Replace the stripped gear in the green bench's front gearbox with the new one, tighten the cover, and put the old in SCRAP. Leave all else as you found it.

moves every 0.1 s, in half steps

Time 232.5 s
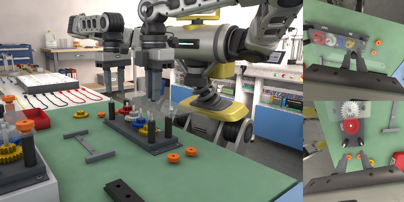C515 R468546450500600501429501430038e425493507 L501542405500600501558501419017e566477374

R541500445498490499500 L562498414
R538502446497490500500 L564500415
R533512455499490502500 L565500414
R527524465500490500500 L564500412
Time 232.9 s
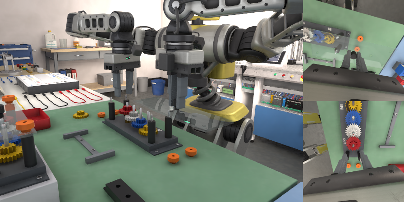C515 R476547440500600500434500425038e429492493 L513542388499600501558501419017e585483370

R515534479 L562498414e574524505
R506538490498496499500 L562498414e566522509
R503534497 L562498414e559524511
R501526498 L558500418e549524510
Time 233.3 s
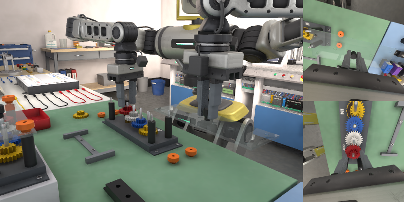C515 R479555436500600500437500422038e430496488 L528542367499600501558501419017e601489372

R500518500 L546500437
R500510500 L530498458
L514498478
hold
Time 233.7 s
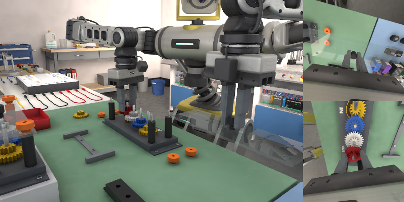C515 R479558435500600500437500422038e430497488 L536542357500600501558501419017e606492373

hold
hold
hold
R500500500500500500462
